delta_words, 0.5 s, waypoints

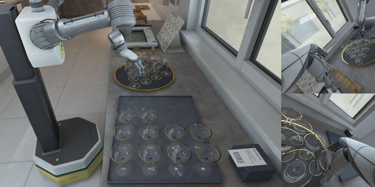R -39 591 1073, 4 100 -1, 85 -4 -53, 104, tips 9 -10 133, 25 111 135, 7 112 135, -11 113 131. L -227 320 1595, 28 95 -13, -87 31 38, 104, tips 9 10 133, 25 -112 135, 6 -113 135, -11 -113 131. Base. Camera 704, 0 58 81, 100 0 0

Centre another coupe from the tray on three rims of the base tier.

R right 1 up 45 near 1 tipleft 2t500500500i500501500m500500500r500500500 L right 0i500500500m500500500 B500500500
